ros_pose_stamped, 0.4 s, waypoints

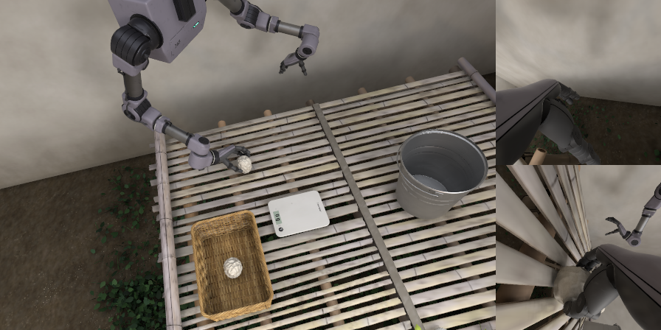R 304 -126 44, 76 14 -63, -17 98 1, 61, tips 15 11 124, 24 87 125, 5 87 125, -14 82 122, -35 82 109. L 297 469 102, 7 6 -100, 99 -10 7, 96, tips 15 12 123, 26 -105 124, 5 -106 125, -16 -106 122, -40 -102 103. Base. Camera 900 -866 1322, -36 47 -81, 87 47 -12
right_pose: {position: {x: 0.3037, y: -0.1255, z: 0.0442}, orientation: {x: -0.078, y: 0.900, z: 0.040, w: 0.426}}
right_gripper: {position: 0.0612}
right_thumb: {thumb_x: 0.0151, thumb_y: 0.0108, thumb_z: 0.1244}
right_index: {index_x: 0.0242, index_y: 0.0873, index_z: 0.1253}
right_middle: {middle_x: 0.0050, middle_y: 0.0867, middle_z: 0.1252}
right_ring: {ring_x: -0.0139, ring_y: 0.0820, ring_z: 0.1221}
right_little: {little_x: -0.0354, little_y: 0.0819, little_z: 0.1091}
left_pose: {position: {x: 0.2971, y: 0.4688, z: 0.1017}, orientation: {x: 0.740, y: 0.671, z: 0.048, w: 0.002}}
left_gripper: {position: 0.0960}
left_thumb: {thumb_x: 0.0150, thumb_y: 0.0120, thumb_z: 0.1231}
left_index: {index_x: 0.0259, index_y: -0.1054, index_z: 0.1244}
left_middle: {middle_x: 0.0050, middle_y: -0.1062, middle_z: 0.1253}
left_ring: {ring_x: -0.0161, ring_y: -0.1064, ring_z: 0.1217}
left_little: {little_x: -0.0397, little_y: -0.1020, little_z: 0.1032}
base: {forward: 0.0000, left: 0.0000, turn_left: 0.000}

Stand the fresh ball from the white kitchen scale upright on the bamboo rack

right_pose: {position: {x: 0.3017, y: -0.1250, z: 0.0360}, orientation: {x: -0.078, y: 0.901, z: 0.040, w: 0.425}}
right_gripper: {position: 0.0634}
right_thumb: {thumb_x: 0.0152, thumb_y: 0.0093, thumb_z: 0.1245}
right_index: {index_x: 0.0242, index_y: 0.0888, index_z: 0.1253}
right_middle: {middle_x: 0.0050, middle_y: 0.0882, middle_z: 0.1251}
right_ring: {ring_x: -0.0139, ring_y: 0.0835, ring_z: 0.1221}
right_little: {little_x: -0.0354, little_y: 0.0834, little_z: 0.1091}
left_pose: {position: {x: 0.2977, y: 0.4686, z: 0.1022}, orientation: {x: 0.740, y: 0.671, z: 0.048, w: 0.002}}
base: {forward: -0.0001, left: 0.0002, turn_left: 0.000}
